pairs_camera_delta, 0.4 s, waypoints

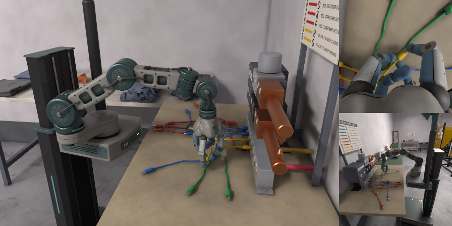R 145 159 1079, 7 93 37, -90 -10 42, 4, tips 0 -10 157, 50 0 158, 0 13 157, 23 0 98. Base. Camera 601, -2 -93 -38

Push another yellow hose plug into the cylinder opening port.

position x=-48 y=+13 z=-16 rotation rx=-0.3 ry=+13.7 rz=+8.4 grip=-4 thumb thumb_x=+0 thumb_y=+3 thumb_z=-1 index index_x=+0 index_y=+0 index_z=+0 middle middle_x=+0 middle_y=-3 middle_z=-1 ring ring_x=+0 ring_y=+0 ring_z=+1 | base forward=+0 left=+0 turn_left=+0.0
